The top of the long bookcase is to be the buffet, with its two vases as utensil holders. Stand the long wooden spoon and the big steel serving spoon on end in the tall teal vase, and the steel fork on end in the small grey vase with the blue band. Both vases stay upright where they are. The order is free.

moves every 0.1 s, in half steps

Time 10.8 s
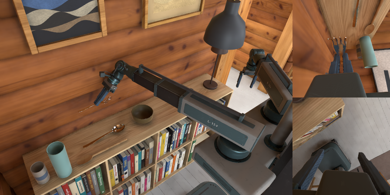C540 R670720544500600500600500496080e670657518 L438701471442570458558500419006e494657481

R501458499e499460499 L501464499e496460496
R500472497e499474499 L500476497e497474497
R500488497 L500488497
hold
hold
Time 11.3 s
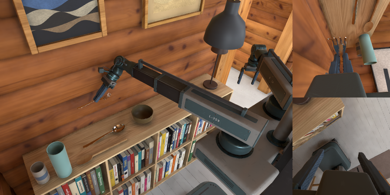C540 R670714544500600500600500496080e670652518 L438696471443571459558500419006e494652480

L481492479507496510500
L456484456517492519500
L433478437529490530500
L419472423538488536500
L413470420546488538500
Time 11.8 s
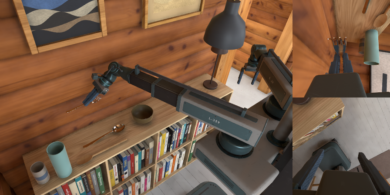C540 R670714544500600500600500496080e670652518 L424693458431565468561528426006e489652465

L412468422553488537500
L416472423559490531500
L422474426564490525500
L429478430568492518500
L437482432570494511500
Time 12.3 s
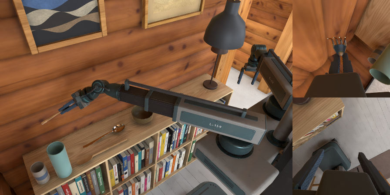C540 R670714544500600500600500496080e670652518 L402687437417556494554576464006e478652433

L449488432569494502500
L457494432569494494500
L467502430569492486500
L474508429566492477500
L483514425563492469500
